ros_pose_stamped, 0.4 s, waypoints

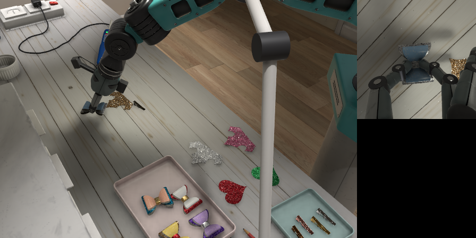R 133 -724 68, 3 -43 -90, -100 -6 -1, 9, tips 0 -14 121, 19 77 116, 0 10 123, -19 72 119. Camera 794 -364 668, -73 -15 -67, -20 98 1
pose: {position: {x: 0.1327, y: -0.7242, z: 0.0676}, orientation: {x: 0.710, y: -0.668, z: 0.165, w: 0.149}}
gripper: {position: 0.0093}
thumb: {thumb_x: 0.0000, thumb_y: -0.0143, thumb_z: 0.1215}
index: {index_x: 0.0193, index_y: 0.0770, index_z: 0.1161}
middle: {middle_x: 0.0000, middle_y: 0.0098, middle_z: 0.1230}
ring: {ring_x: -0.0193, ring_y: 0.0722, ring_z: 0.1187}

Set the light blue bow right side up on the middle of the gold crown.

pose: {position: {x: 0.0911, y: -0.7137, z: 0.0715}, orientation: {x: 0.607, y: -0.764, z: 0.138, w: 0.171}}
gripper: {position: 0.0000}
thumb: {thumb_x: 0.0000, thumb_y: -0.0097, thumb_z: 0.1196}
index: {index_x: 0.0193, index_y: 0.0777, index_z: 0.1156}
middle: {middle_x: 0.0000, middle_y: 0.0033, middle_z: 0.1206}
ring: {ring_x: -0.0193, ring_y: 0.0719, ring_z: 0.1189}
